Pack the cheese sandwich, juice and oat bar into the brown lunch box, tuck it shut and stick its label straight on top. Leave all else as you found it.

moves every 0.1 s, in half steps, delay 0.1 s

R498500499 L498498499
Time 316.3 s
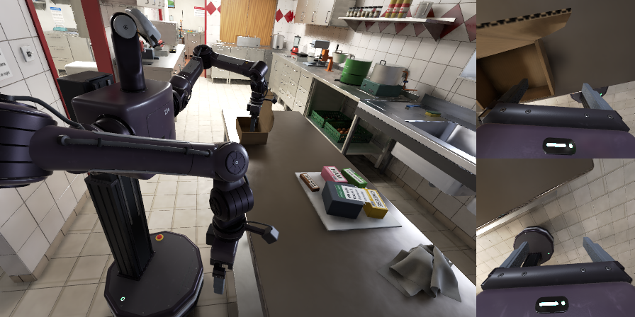C532 R501624328500600500479500402110e432533309 L533618521500600500479500402110e463540544

R498494499 L498494499
R498482499e504484502 L496482498e503482497
R498468499e504468500 L496468500e503466499
R496456500e504456502 L496456500e503456497
R496448500e503454503 L496446500e504452495
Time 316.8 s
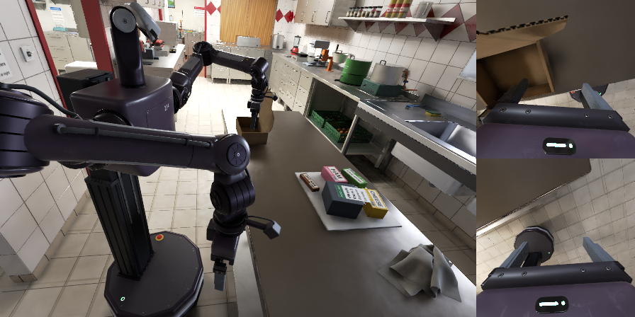C532 R502619328500600500479500402110e432530309 L533613521500600500479500402110e463537544

R498450499e503456503 L498446499e504452495
R498458499e506458502 L498456499e504456495
R498462499e506460502 L498462499e503458497
R498462499e504460502 L497462501e503460497
R496460498e504462502 L497460501e503460497
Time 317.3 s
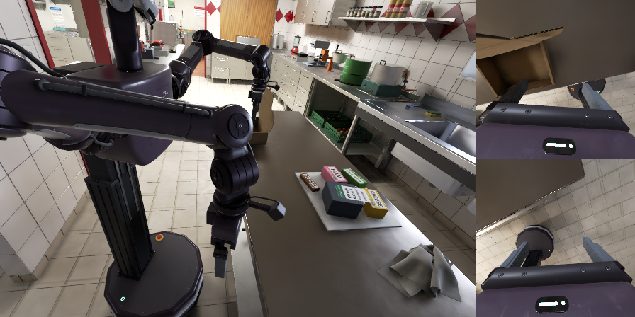C532 R502607328500600500479500402110e431518310 L533600521500600500479500402110e463525544

R496462500e504462500 L496462500e503460497
R497462501e506460500 L496462498e505458498
R498466499e506460500 L496466498e505460498
R498476499e507468499 L498474499e506468500
R496490498 Le504484500
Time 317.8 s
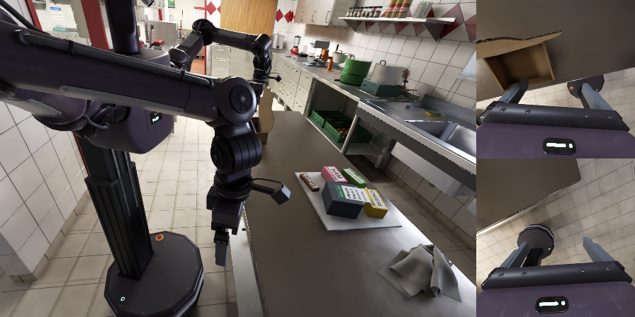C532 R502597328500600500479500402110e432507309 L533591521500600500479500402110e463514544

hold
hold
hold
hold
hold
B500499504
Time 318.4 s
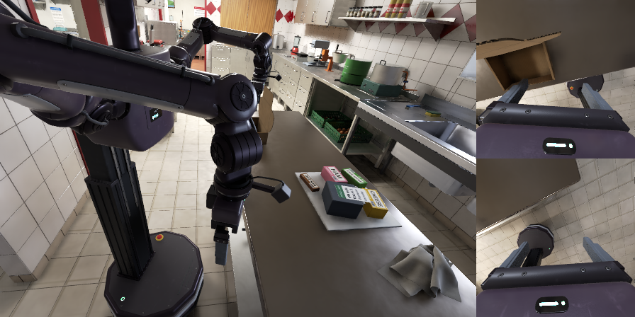C532 R501596328500600500479500402110e432505309 L533590521500600500479500402110e463513544

B500498509
B501497516
B501497522
B501496528
B502494533
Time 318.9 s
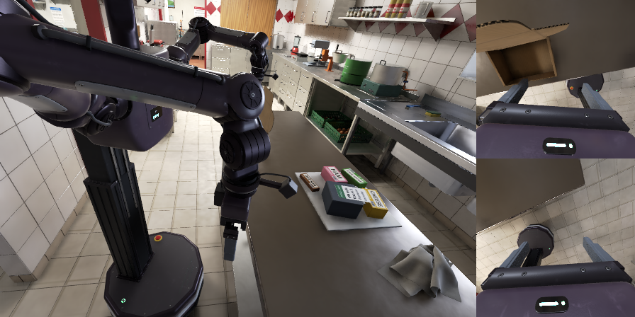C532 R506596331500600500483500401110e437505309 L529590526500600500484500401110e458513545

B502493539
L496498498 B502492544
B502491549
B503491555
B503490559
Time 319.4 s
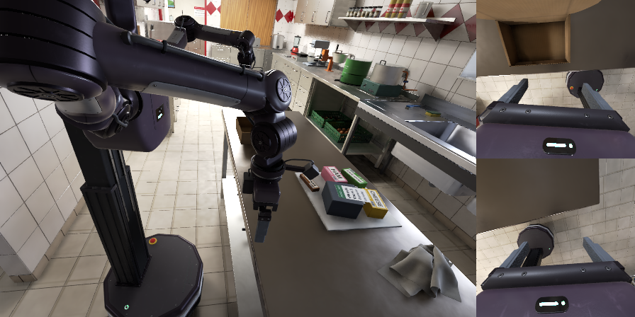C532 R520596343500600500499500400110e456505311 L513590539500600500499500400110e440513547

B504489563
B504488567
B504488571
B504488574
B504487577
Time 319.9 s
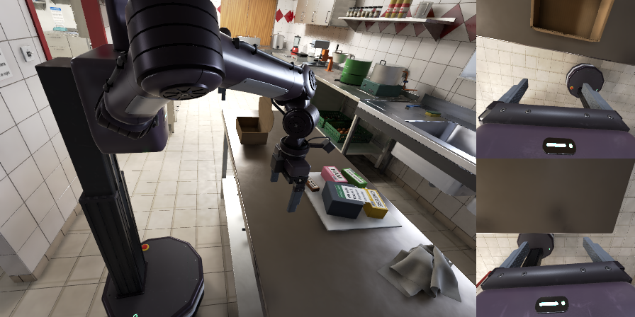C532 R539596367500600500523500403110e485505319 L484590555500600500524500403110e411513545

B504486580
B504486581
B505486582
B505486584
B505486585
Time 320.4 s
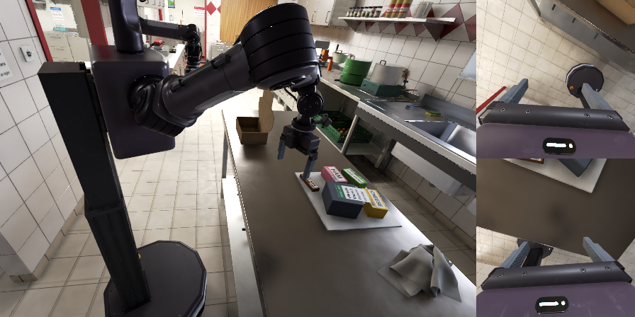C532 R553596401500600500552500414110e516505339 L444590563500600500552500414110e378513532

B504486584
B504486584
B505486583
B505486582
B504486580
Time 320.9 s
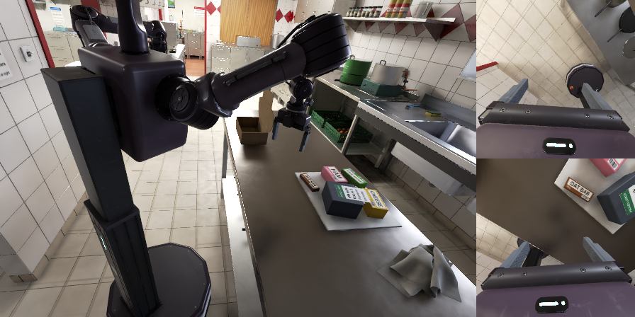C532 R557596440500600500576500435110e541505370 L401590559500600500576500435110e348513508

B504486578
B504487576
B504488573
B504488569
B504488566
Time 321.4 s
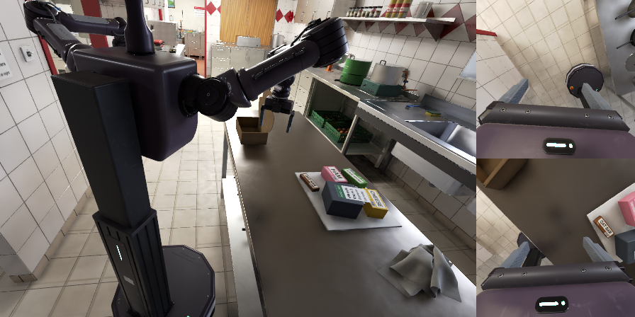C532 R549596475500600500592500460110e554505403 L365590543500600500592500461110e329513479

B503489562
B503491557
B502491552
B502492547
B502493542
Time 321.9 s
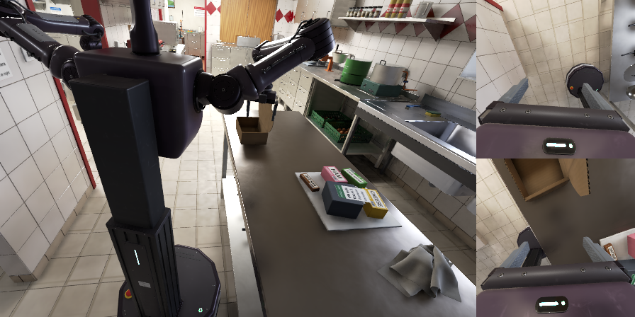C532 R535596500500600500598500483110e557505431 L341590524500600500599500483110e321513453

B502494537
B502494531
B501495524
B501497519
B501498513
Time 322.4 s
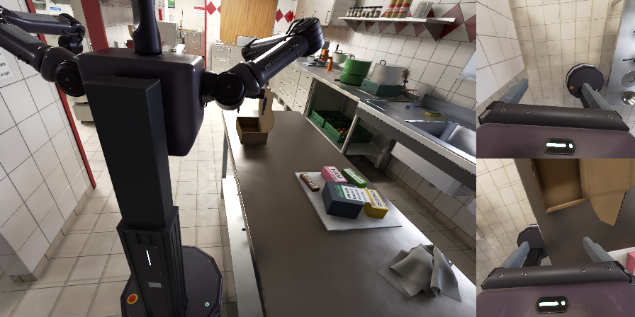C532 R525596512500600500600500496110e556505447 L329590511500600500600500496110e319513438

B500499507
hold
hold
hold
hold
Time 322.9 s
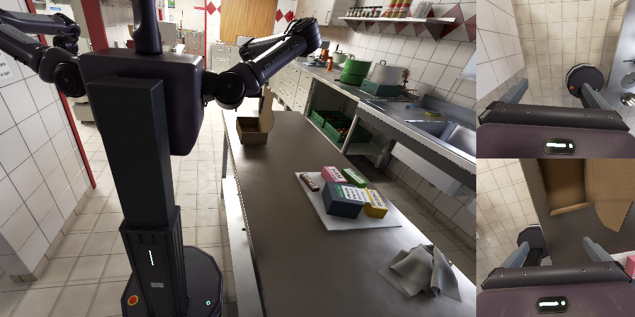C532 R523596514500600500600500498110e555505450 L327590508500600500600500499110e319513435

hold
R514482513504498502460
R531464530506496500460
R543450547511496500460
R551442559513496501500
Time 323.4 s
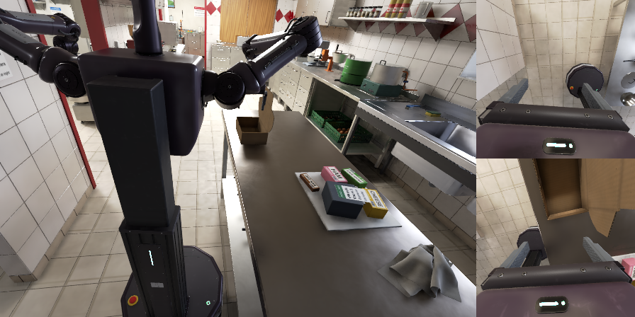C532 R527591519500600503600500500108e555504449 L327590508500600500600500498110e319513435

R557442565513494501460
R559448566513492499460
R562458570515494500472
R563464572515494500500
R563468572515494500500
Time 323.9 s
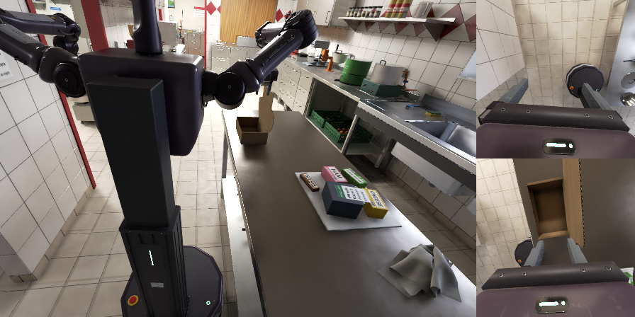C532 R543577539498599516600501506044e551501451 L327590508500600500600500498110e319513435

R559472566516494498500
R543480547512496498500
R526488526509496499500
R513494510
R504498500
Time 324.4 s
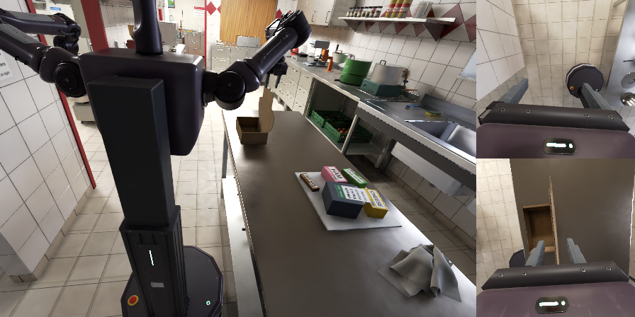C532 R554572553497597526599500511044e547501458 L327590508500600500600500498110e319513435

hold
hold
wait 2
R500498496
R500498494
hold
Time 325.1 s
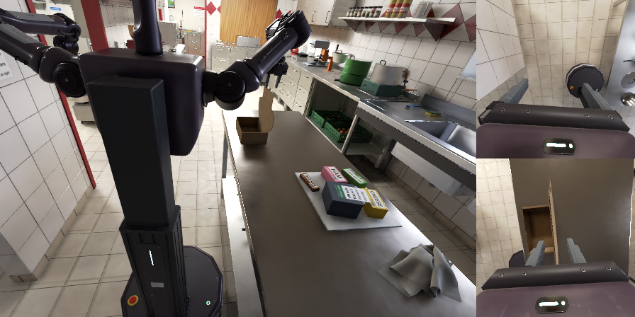C532 R554572553497596526599500511044e548502458 L327590508500600500600500498110e319513435

hold
hold
R499520497500500500487
R497542497
R497556497
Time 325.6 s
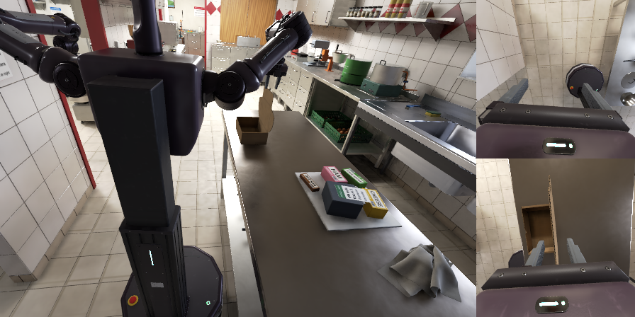C532 R554575552497596526599500511044e548502457 L327590508500600500600500498110e319513435

R499558497
R499558497
R499558497
R499546497
R500530496500498500500
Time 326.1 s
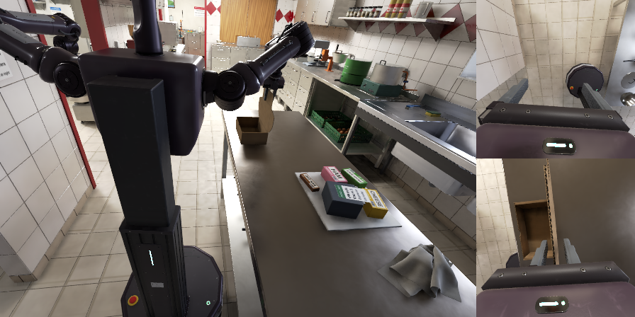C532 R554591553497597526599500511031e552508459 L327590508500600500600500498110e319513435

R500514496
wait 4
R501498498500500500468
hold
hold
R500498496
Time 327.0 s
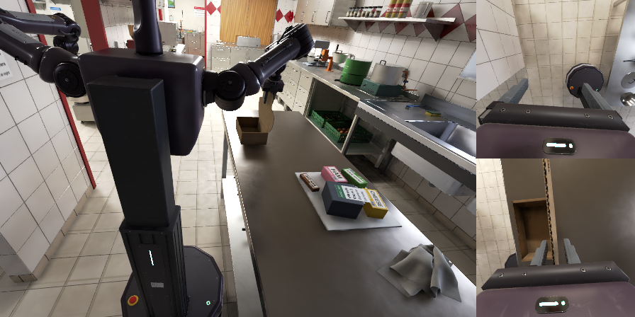C532 R553594552497597526599500512031e553510459 L327590508500600500600500498110e319513435

hold
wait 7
R499498497
hold
hold
hold
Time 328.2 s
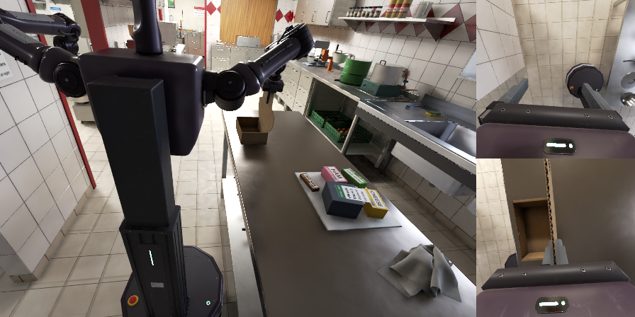C532 R553594552497597526599500512002e553510459 L327590508500600500600500498110e319513435

R501488498
R503466499
R522458494502492501500
R552468485502480501500
R575484471499472502500
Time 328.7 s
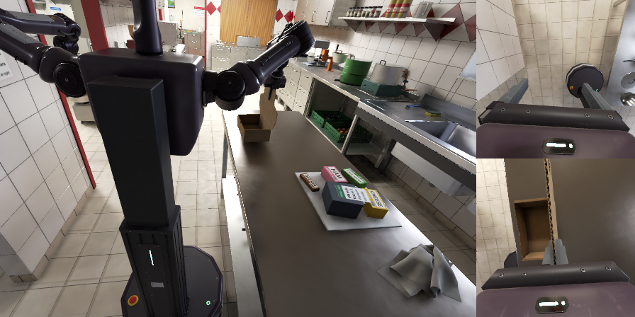C532 R557588552496597526599500517002e552508458 L327590508500600500600500498110e319513435

R581494456500466500500
R572498437500466500500
R557498418500466500500
R538494405502468501500
R522492401500472500500
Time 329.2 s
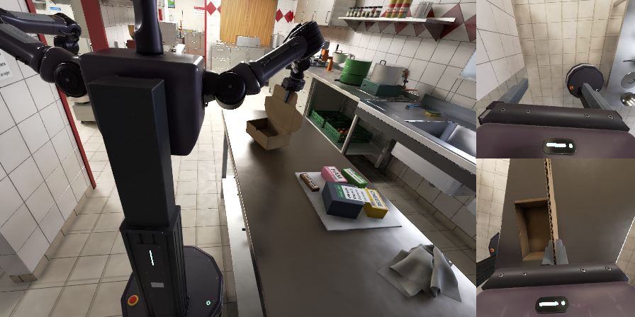C532 R576587536488597523588500547002e557508449 L328590508500600500600500498110e319513435

R512494399500474500500
R504498398500476500500
R501508411500480500500
R499522436498486499500
R498532464497492501500
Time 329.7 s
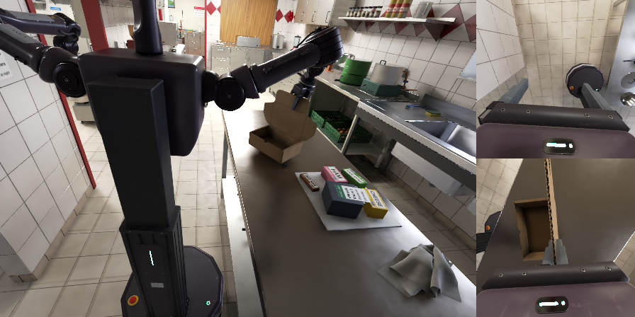C532 R579587511483596521576499565002e564510427 L328590508500600500600500498110e319513435

R499532487
R500522496
R499510497
hold
hold
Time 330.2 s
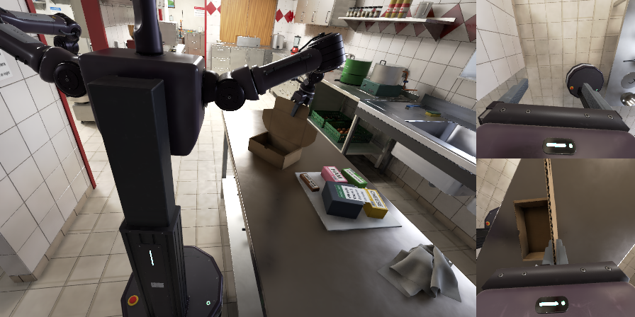C532 R579594509482596519574501567002e566513424 L328590508500600500600500498110e319512435

hold
hold
R499498497500500500540
R501498498500500500540
R499496497500500500540
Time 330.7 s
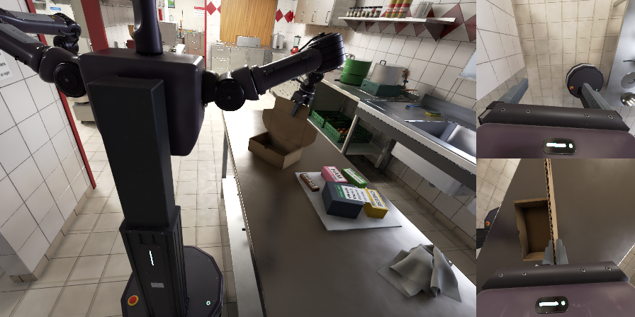C532 R579594509482597519574501567002e566513424 L328590508500600500600500498110e319513435

R499496497500500500540
R499498497502500501540
R500500496502500501540
R500500496500500500527
hold
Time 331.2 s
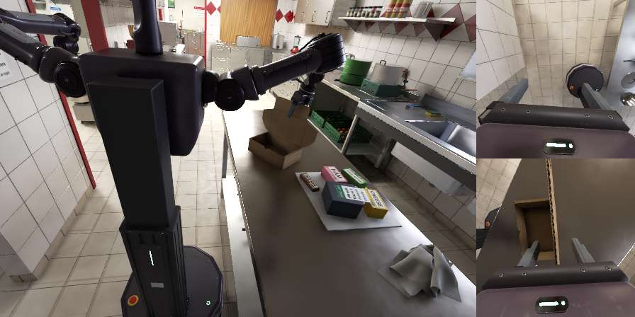C532 R579594509482596520574500567071e566513424 L328590508500600500600500498110e319513435

R499498497
hold
hold
R499498497
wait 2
R502498494
R516496478
R535494458
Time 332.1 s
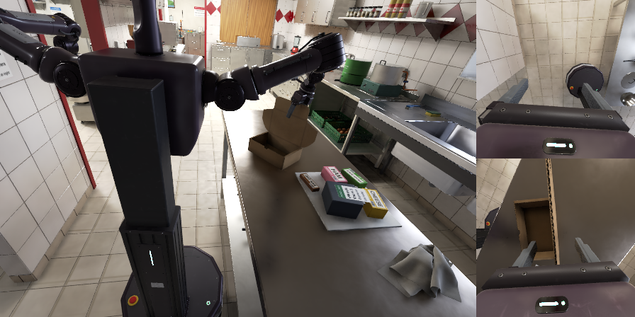C532 R579593509482596519574501567076e566513424 L328590508500600500600500498110e319513435

R548490442
R554488434
R557486431
R557488431501502498500
R562492431499506497500
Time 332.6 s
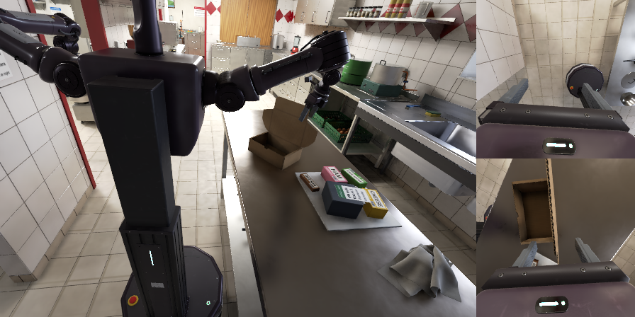C532 R592591494482596520574500567076e565511416 L328590508500600500600500498110e319513435

R566498430498512499500
R573506431500522500500
R577512431500530500500
R575514430499532497500
R573514429499532497500
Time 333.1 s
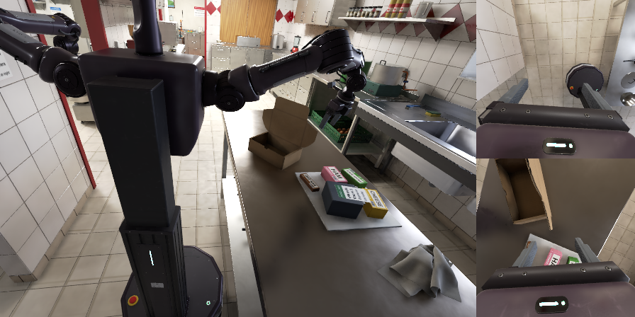C532 R612592476485596522584500554076e564511411 L328590508500600500600500498110e319512435

R569516425501532498500
R562520420501530498500
R557526416502530501500
R552530413502530501500
R546534411503530499500
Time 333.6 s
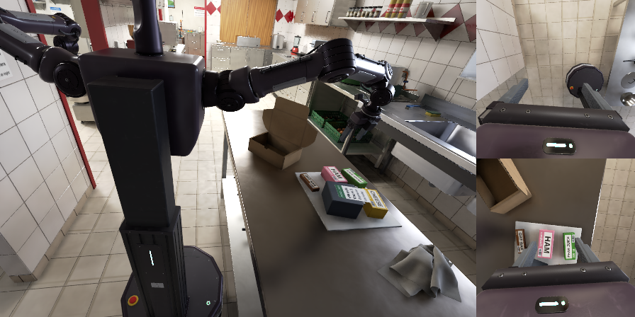C532 R631597455493596526596500527076e566517406 L328590508500600500600500498110e319512435

R542538407503528499500
R532538405503528499500
R525538406502528501500
R521536409502526501500
R520534417503522499500
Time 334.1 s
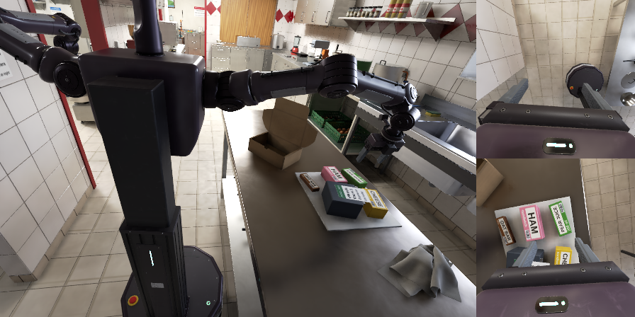C532 R642608431500596530600500500076e566524398 L328590508500600500600500498110e319512435

R516524437503518499500
R511514459502512501500
R504506480
hold
R498498499
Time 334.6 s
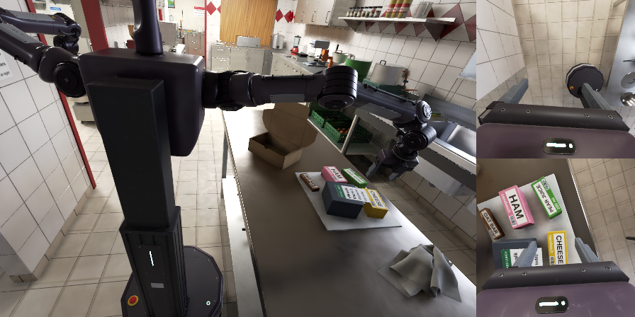C532 R647615416504595531599501486076e567530395 L328590508500600500600500498110e319512436

hold
R499502497
R500522504
R501542509
R501556509499502497500
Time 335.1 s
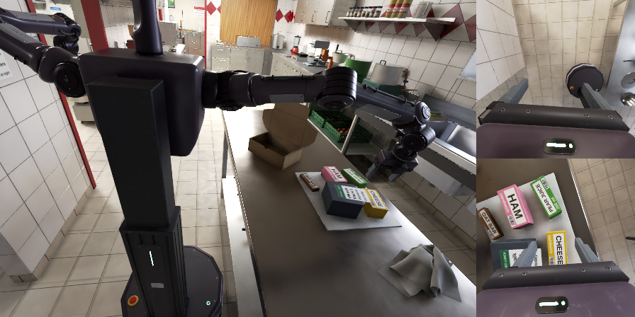C532 R647617417504595531599501486076e567531396 L328590508500600500600500498110e319512435

R501562507
R501556503
R500546500
R500540500
R501538498
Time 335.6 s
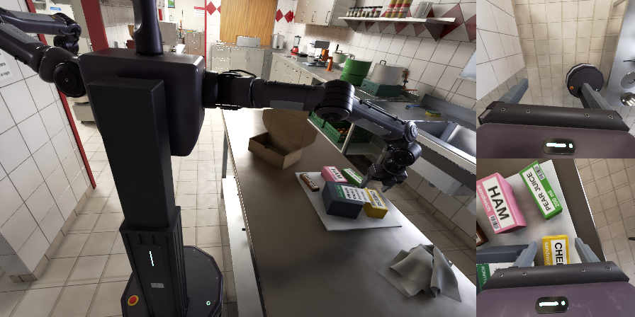C532 R647632419505595531599500485076e569540397 L328590508500600500600500498110e319512435

R499534497
R499528497
R499514497
hold
hold
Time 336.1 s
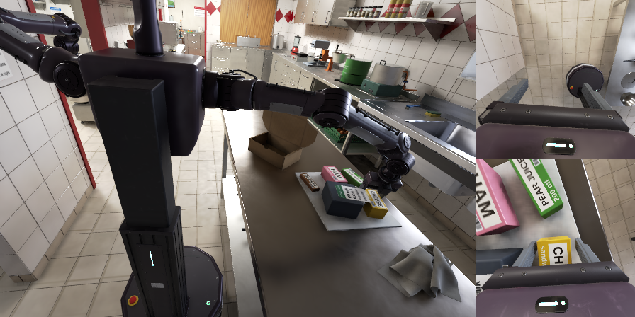C532 R648641419505595531599500485076e570545399 L328590508500600500600500498110e319512435

hold
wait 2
R496496498
hold
hold
R499498497
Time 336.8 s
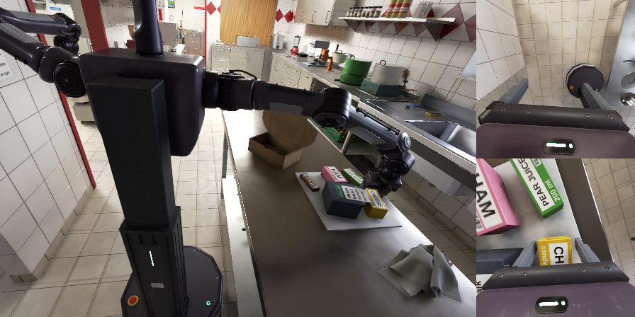C532 R648641419505595531599499485076e570544399 L328590508500600500600500498110e319512435

hold
R498498499500500500474
hold
hold
hold
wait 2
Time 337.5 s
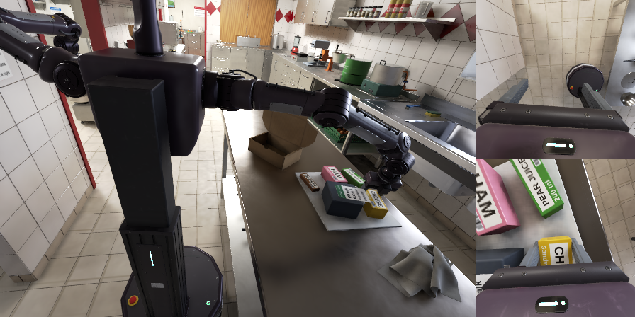C532 R648641419505595530599500485056e570544399 L328590508500600500600500498110e319512435

hold
R499498497502500501492
hold
R496498498
hold
hold
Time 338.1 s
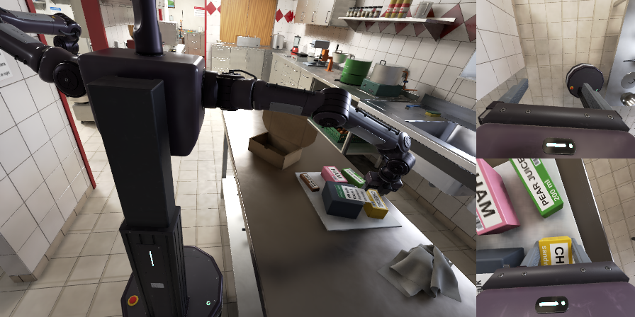C532 R648641419505595531599500485056e570545399 L328590508500600500600500498110e319512435

R496488498
R496466500
R496438498
R497414497
R489408506500502500500
